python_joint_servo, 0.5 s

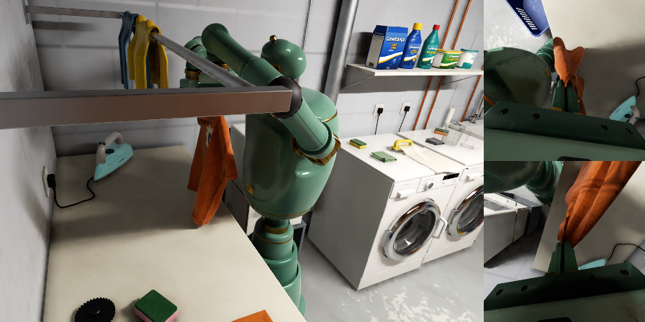R joints 151 48 -113 123 -83 108 -93, 323 -199 1251, 0 1 -100, 82 58 0, 3. L joints 134 24 -84 99 -92 132 96, 320 73 1329, -11 0 -99, 87 -49 -10, 2. Torso joints 380. Base. Camera 686 967 1638, -41 -80 -44, -91 41 9
right.servo_j([2.642, 0.837, -1.981, 2.144, -1.457, 1.887, -1.623])
right.gripper.move(0.003)
left.servo_j([2.341, 0.421, -1.472, 1.725, -1.613, 2.308, 1.667])
left.gripper.move(0.002)
torso.move(0.380)
base.move(0.000, 0.000, 0.000)

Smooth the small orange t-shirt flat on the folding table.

right.servo_j([2.668, 0.838, -2.003, 2.153, -1.447, 1.880, -1.586])
right.gripper.move(0.001)
left.servo_j([2.347, 0.423, -1.452, 1.758, -1.636, 2.290, 2.039])
left.gripper.move(0.000)
